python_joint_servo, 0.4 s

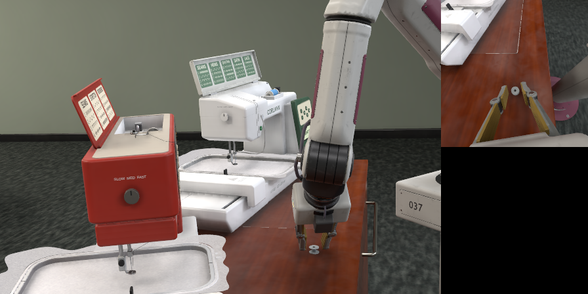R joints -2 43 124 -47 48 -15, 342 -140 28, -32 -56 -76, -87 49 0, 34. Camera 998 704 467, -46 -86 -21, -87 49 -7
arm.servo_j([-0.037, 0.749, 2.159, -0.822, 0.843, -0.269])
arm.gripper.move(0.034)

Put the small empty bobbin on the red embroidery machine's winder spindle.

arm.servo_j([-0.037, 0.759, 2.157, -0.829, 0.836, -0.261])
arm.gripper.move(0.010)
